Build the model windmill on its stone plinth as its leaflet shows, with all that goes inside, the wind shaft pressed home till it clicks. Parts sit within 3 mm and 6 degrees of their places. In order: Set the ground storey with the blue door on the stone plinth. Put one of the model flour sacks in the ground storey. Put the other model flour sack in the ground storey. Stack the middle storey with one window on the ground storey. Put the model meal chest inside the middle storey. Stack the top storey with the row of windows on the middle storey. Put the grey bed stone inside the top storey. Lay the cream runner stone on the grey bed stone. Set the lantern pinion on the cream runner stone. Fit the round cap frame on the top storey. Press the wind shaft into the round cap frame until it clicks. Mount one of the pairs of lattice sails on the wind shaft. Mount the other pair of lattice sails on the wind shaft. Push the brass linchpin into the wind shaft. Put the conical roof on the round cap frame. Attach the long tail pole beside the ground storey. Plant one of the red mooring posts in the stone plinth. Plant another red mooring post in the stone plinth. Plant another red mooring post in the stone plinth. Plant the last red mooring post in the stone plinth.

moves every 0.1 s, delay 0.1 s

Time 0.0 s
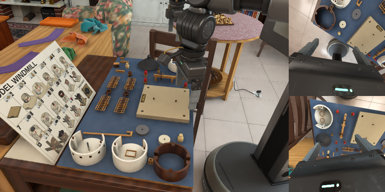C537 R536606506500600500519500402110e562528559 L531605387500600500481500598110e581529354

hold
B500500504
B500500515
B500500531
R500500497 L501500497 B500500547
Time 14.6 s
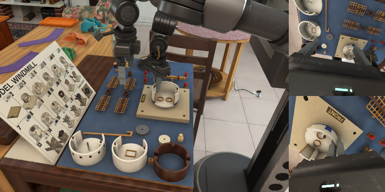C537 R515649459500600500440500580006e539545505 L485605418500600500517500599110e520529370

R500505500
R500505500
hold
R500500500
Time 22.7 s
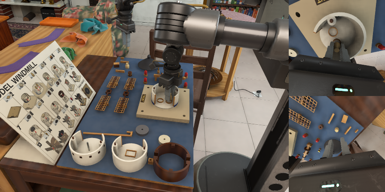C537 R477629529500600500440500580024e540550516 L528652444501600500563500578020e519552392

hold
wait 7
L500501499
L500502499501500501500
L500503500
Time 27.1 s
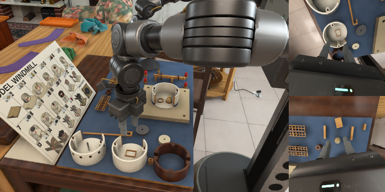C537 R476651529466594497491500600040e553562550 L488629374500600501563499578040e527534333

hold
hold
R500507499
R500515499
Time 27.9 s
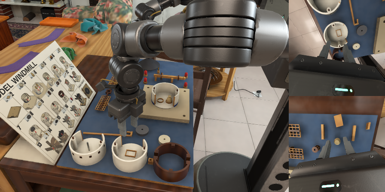C537 R476659529466594497491500600040e553568548 L488629374500600500563500578040e527534333

hold
hold
hold
R500500500500500500460
hold
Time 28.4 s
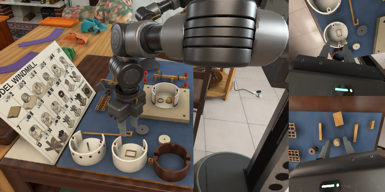C537 R476661529466594497491500600040e553569547 L488629374500600500563500578040e527534333

hold
hold
hold
hold
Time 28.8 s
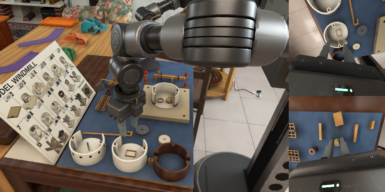C537 R476661529466594497491500600020e553569547 L488629374500600500563500578040e527534333

R501498500
R504487498
R509476494
R523468484
R539467474
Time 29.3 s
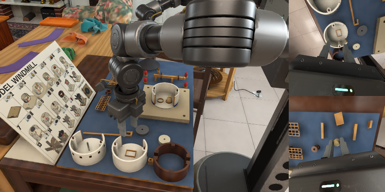C537 R478655527466594497491500600020e555563552 L488629374500600500563500578040e527534333

R548466468
R550467466
R550469464
R549472460
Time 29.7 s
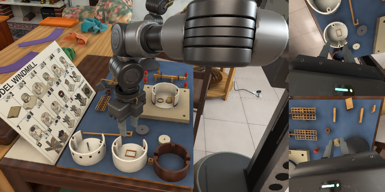C537 R494643516465594497491500600020e559557558 L488629374500600500563500578040e527534333

R544476455e490480485
R540480448500499499500e482480472
R533488440e474476455
R525496436e471480444
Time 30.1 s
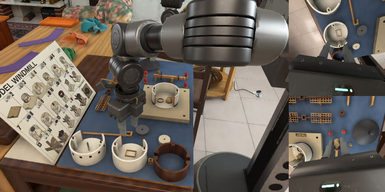C537 R512633498465594497491500600020e556549554 L488629374500600500563500578040e527534333

R515503433e470491434
R508510432e474496431
R503513432e479497427
R500515434e485502430
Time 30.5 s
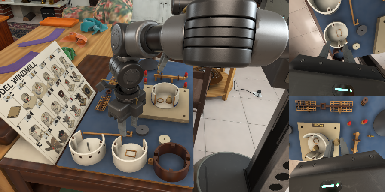C537 R518634468466594497491500600020e542544522 L488629374500600500563500578040e527534333

R500519441e490513439
R500525453
R500529472
R500530490
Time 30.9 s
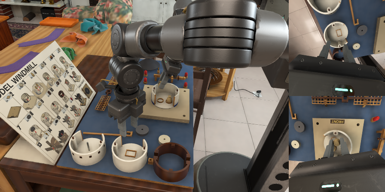C537 R518641448466594497491500600020e539548504 L488629374500600500563500578040e527534333

R500523500
R501515502
R500506501
hold
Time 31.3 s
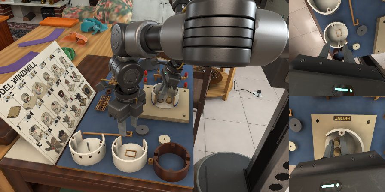C537 R518651445466594497491500600020e539557501 L488629374500600500563500578040e527534333

R500500500
hold
hold
R500501501
R500502500
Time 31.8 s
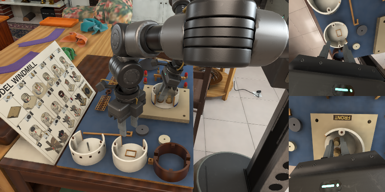C537 R518651445466594497490500600020e539557501 L488629374500600500563500578040e527534333

R500503500
R500504500
R500505500
R500505500
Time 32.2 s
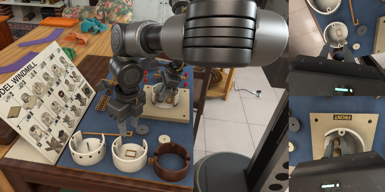C537 R518653445466594497490500600020e539558501 L488629374500600500563500578040e527534333

R500505500
R500505500
hold
R501502500
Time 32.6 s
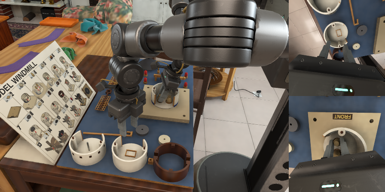C537 R517655445466594497490500600020e539559501 L488629374500600500563500578040e527534333

hold
hold
R500500500500500500500
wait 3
R500500500500500500519
hold
hold
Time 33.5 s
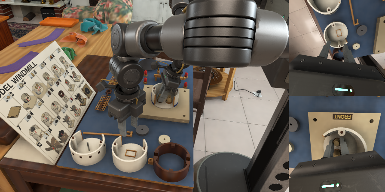C537 R517655445466594497490500600023e539559501 L488629374500600500563500578040e527534333

hold
R500500500
hold
R502496500 L498497498
R506485501 L494492492
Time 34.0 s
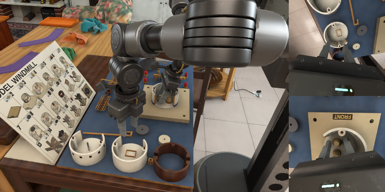C537 R518654445466594497490500600039e539559501 L488629374500600500563500578040e527534333

R511471505500500499500 L488492484
R517458516500500497500 L481504475
R519453528501500495500e505453527 L479520474500501500500e495520499
R519455541501500493500e510446537 L485534481e493529499
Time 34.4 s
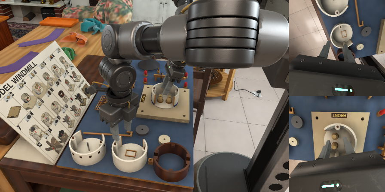C537 R524640451469595497490500600039e539547507 L481630365500600501563499577040e527536332

R517459550501500491500e514453549 L492539491
R517464556501500490500e518465558 L498535497
R517467559502500489500e522472560 L500524500
R518470561502500489500e527475560 L501515501
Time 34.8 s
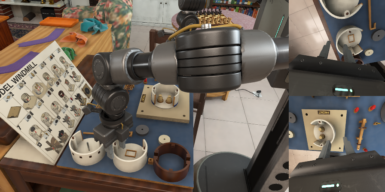C537 R530626469479598498490500600039e544533522 L479642363500600501564499577040e525544333

R518472561501500489500e532478559 L500508500
R519476561501500490500 L500503500
R520479561501500490500
R520485557501500492500e537484543
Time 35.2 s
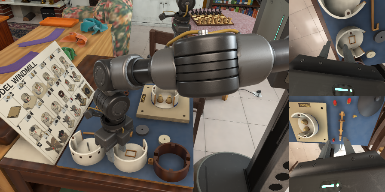C537 R538615493492600499490501600039e557525545 L479646363500600500564500577040e525547333

R517489548501500494500e533484533
R511494532501500496500e522490520
R506497517
R502499507
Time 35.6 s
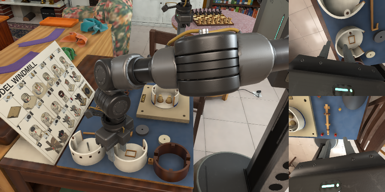C537 R544612510499600499491501600039e571520560 L479645363500600500564500577040e525547333

hold
hold
hold
hold
L500500500499500500490
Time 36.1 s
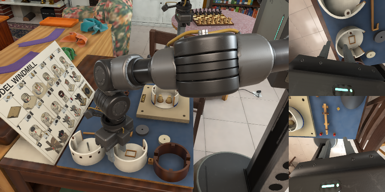C537 R544611510500600500491500600039e571520561 L479645363500600500564500577040e525547333

L500502500
L500504500500501500500
L500506500
L500506500
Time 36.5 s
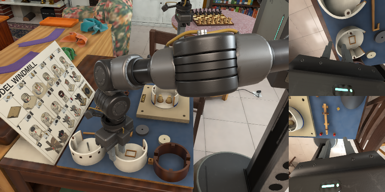C537 R544611510500600500491500600039e571520561 L479646363500600500564500577030e525548333

L500505500
L499505501
L500505501
L500505501500501500500
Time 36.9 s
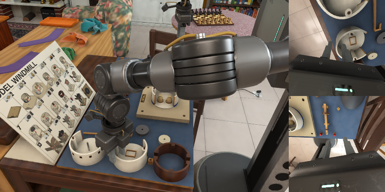C537 R544611510500600500491500600039e571520561 L479649363500600500564500576030e524550334

L500505500
L500506500
L500506500
L500506500
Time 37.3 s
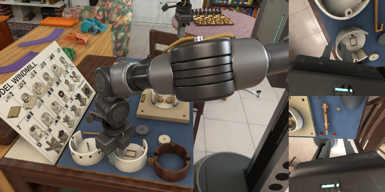C537 R544611510500600500491500600039e571520561 L479651363500600500565500576030e524551334

L500505500
L500505500
L500505500
L501506500
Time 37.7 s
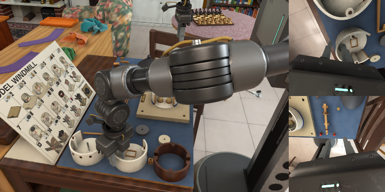C537 R544611510500600500491500600039e571520561 L479653363500600500565500576030e524553335

L501506500
L500505500
L500503500
hold
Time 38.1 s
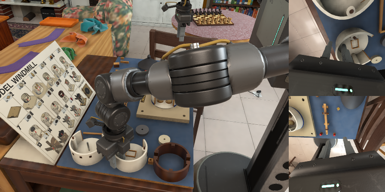C537 R544611510500600500491500600039e571520561 L479656363500600500565500576030e523554335

L500500500
hold
hold
L500500500500500500470
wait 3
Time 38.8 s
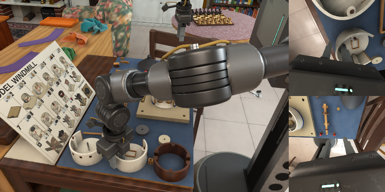C537 R544611510500600500491500600039e571520561 L479656363500600500565500576015e523554335

hold
hold
L500495500
L500483500
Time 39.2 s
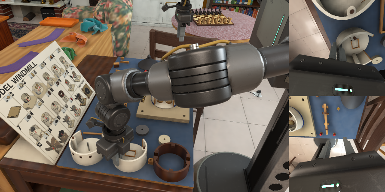C537 R544611510500600500491500600039e571520561 L479656363500600500565500576005e523554335

L502469504500504500500
R501500500 L508459514500515500500
L513457524500526500500e502465505
L518462533500532499500
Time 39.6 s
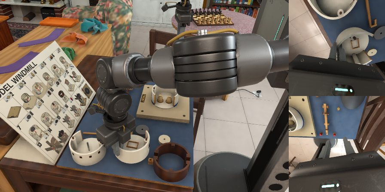C537 R544611510500600500491500600039e571520561 L481643366499600500574500567005e525547333

L521469538500535499500
L522476540500536499500
L521479540500537500500
L521482540500538500500
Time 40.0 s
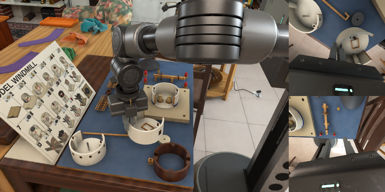C537 R544612510500600500491500600039e571520561 L490630383500600500598500518005e524534340

L521483539500538499500e497481524
L520485538500538499500e498480525
L520487538500538499500
L520490538500538500500
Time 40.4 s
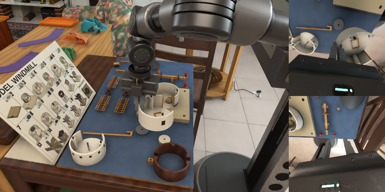C537 R544612510500600500491500600039e571520561 L498624398500600499594500465005e524527350

L520491538500538500500
L521493537500538500500
L521494538500538499500e500487532
L521496539500538499500
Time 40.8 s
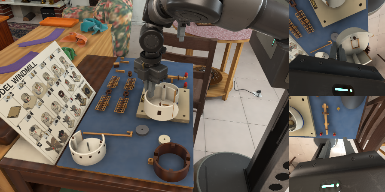C537 R544612510500600500491500600039e571520561 L507622413500600499562500422005e523522362

L521498539500538499500
L522500540501538499500
L521502540501538500500
L522504541500537500500
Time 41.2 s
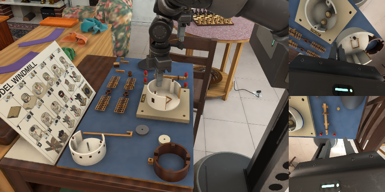C537 R544612510500600500491500600039e571520561 L515621427500600500520500402005e524520373

L523506543500537500500e505498545
L524507544500536500500e508499547
L523507544500534500500e509501545
L522508542500530500500e510504543
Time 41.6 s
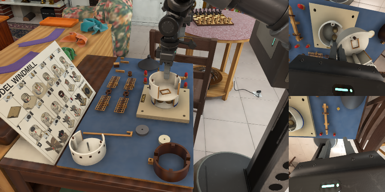C537 R544612510500600500491500600039e571520561 L525624446500600499464499407005e527520395

L520509536501526500500
L515513527501519500500
L510514518500513500500
L505513509500507500500
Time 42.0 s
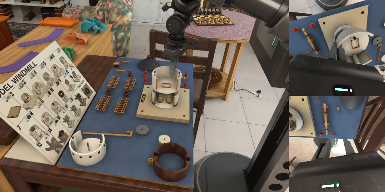C537 R544612510500600500491500600039e571520561 L532629458500600500439500421005e530523407

L502508503
L500504500
L500501499
hold
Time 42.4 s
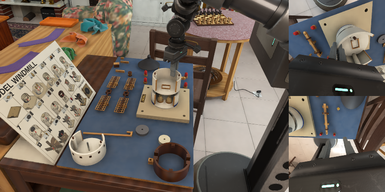C537 R544612510500600500491500600039e571520561 L532632459500600500437500422005e530525409

hold
hold
L500501499500501500500
L500503498500502500500
L500504498
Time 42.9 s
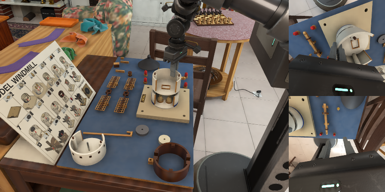C537 R544612510500600500491500600039e571520561 L532632459500600500436500423005e530526408

L500505499
L500505500
L500505500
L500505500
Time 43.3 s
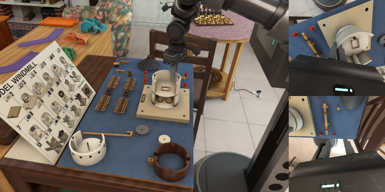C537 R544612510500600500491500600039e571520561 L532634459500600500435500424005e529527409

L500505499
L500505499
L500505499
L500504500
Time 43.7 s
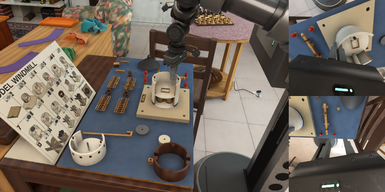C537 R544612510500600500491500600039e571520561 L532636459500600500435500424005e529528409

L500499500
hold
hold
L500500499
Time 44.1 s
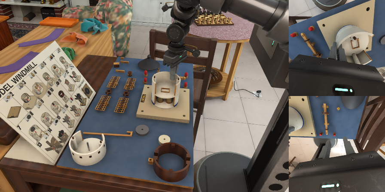C537 R544612510500600500491500600039e571520561 L532636459500600500436500423005e529528409

hold
hold
L500500499500500500520
hold
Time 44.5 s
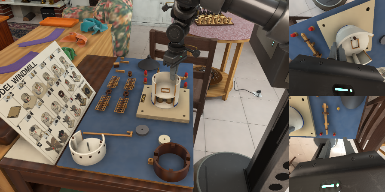C537 R544611510500600500491500600039e571520561 L532636459500600500435500424005e529528409

hold
L500500500
hold
hold
R494498502 L500492500
